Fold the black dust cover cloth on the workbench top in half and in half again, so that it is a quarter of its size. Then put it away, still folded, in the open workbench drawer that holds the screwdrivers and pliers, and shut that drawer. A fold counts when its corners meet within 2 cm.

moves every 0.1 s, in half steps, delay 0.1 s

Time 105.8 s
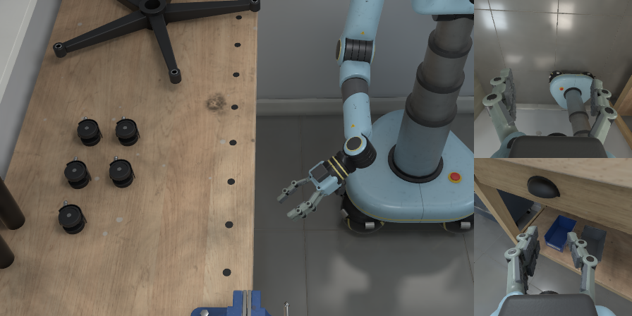C553 R515828454420542458454500589045e567793556 L694790424500600502400500504104e697758498

hold
hold
hold
hold
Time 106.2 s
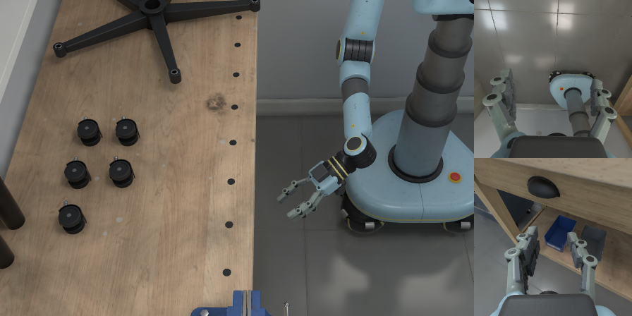C553 R515828454420542458454500589045e567793556 L694790424500600502400500504104e697758498

hold
hold
hold
hold
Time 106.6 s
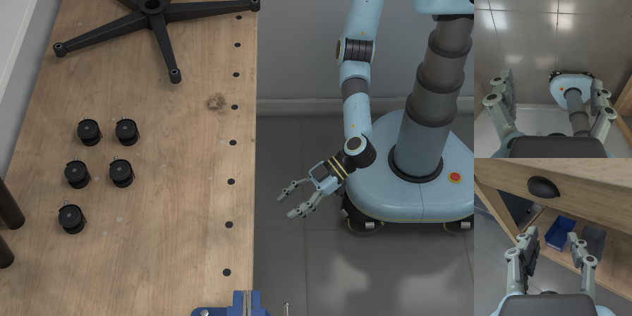C553 R515828454420542458454500589045e567793556 L694790424500600502400500504104e697758498

done
